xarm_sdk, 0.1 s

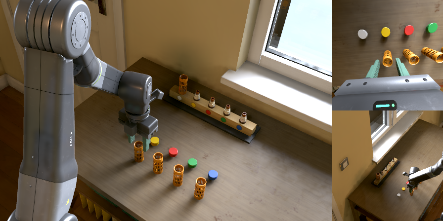R 466 77 80, 0 0 -100, 1 -100 0, 46. Base. Camera -86 -402 940, 59 40 -70, 59 -81 3
arm.set_servo_cartesian([466.3, 76.5, 80.0, 180.0, 0.2, 0.5])
arm.set_gripper_position(354)
base.move(0.0, 0.0, 0.0)

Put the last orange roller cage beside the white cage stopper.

arm.set_servo_cartesian([471.3, 77.5, 101.6, 180.0, 0.2, 0.5])
